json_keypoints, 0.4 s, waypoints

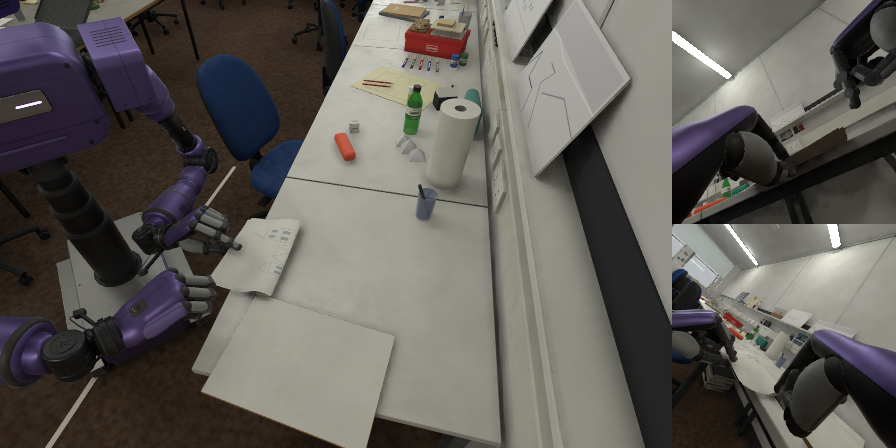R 755 304 71, -10 69 -72, -10 71 69, 0, tips 37 77 141, 31 81 217, 11 76 130, -17 70 116, -39 68 105. L 576 432 8, 67 67 -32, -13 -32 -94, 0, tips 26 -69 219, 28 -94 221, 11 -76 122, -17 -70 109, -37 -70 98. Camera 1433 297 977, -58 36 -73, 53 85 0
{"right": {"points": [767.5, 221.7, 157.6, 756.5, 297.0, 64.3, 754.5, 311.2, 78.2], "thumb": [36.7, 76.7, 140.6], "index": [30.8, 80.8, 216.9], "middle": [10.7, 75.9, 130.2], "ring": [-17.5, 70.2, 115.8], "little": [-39.2, 68.2, 104.7]}, "left": {"points": [496.0, 351.8, 46.3, 574.8, 429.1, -1.8, 577.4, 435.5, 16.9], "thumb": [26.4, -69.1, 218.7], "index": [28.3, -94.5, 220.7], "middle": [11.1, -75.7, 121.9], "ring": [-17.1, -70.3, 108.8], "little": [-36.9, -69.8, 98.2]}}

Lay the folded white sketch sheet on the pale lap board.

{"right": {"points": [767.7, 219.2, 158.5, 756.7, 294.5, 65.1, 754.6, 308.7, 79.0], "thumb": [36.7, 76.7, 140.7], "index": [30.3, 84.1, 217.7], "middle": [10.7, 75.9, 130.1], "ring": [-17.3, 69.7, 116.1], "little": [-39.2, 68.2, 104.6]}, "left": {"points": [496.7, 351.9, 49.4, 575.2, 429.1, 0.6, 577.9, 435.6, 19.4], "thumb": [27.2, -82.4, 214.8], "index": [30.1, -82.2, 216.9], "middle": [11.1, -75.6, 112.9], "ring": [-17.9, -71.8, 100.6], "little": [-36.9, -71.6, 91.3]}}
